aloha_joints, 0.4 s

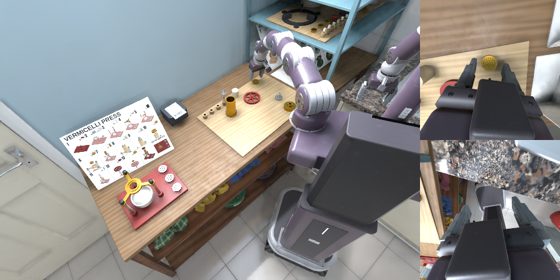R joints -24 18 28 108 0 26 24, 371 -49 180, 0 0 -100, 0 -100 0, 94. L joints 35 75 9 45 -4 40 13, 542 538 59, 14 15 -98, 71 -71 -1, 58. Torso joints 773. Base. Camera -576 214 948, 51 34 -79, 42 -90 -12
[0.611, 1.302, 0.163, 0.777, -0.067, 0.699, 0.221, 0.61, -0.421, 0.318, 0.487, 1.884, -0.002, 0.453, 0.422, 1.00, 0.773, 0.000, 0.000, 0.000]

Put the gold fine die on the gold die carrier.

[0.612, 1.308, 0.163, 0.772, -0.065, 0.689, 0.219, 0.61, -0.421, 0.319, 0.486, 1.882, -0.001, 0.454, 0.422, 1.00, 0.773, 0.000, 0.000, 0.000]
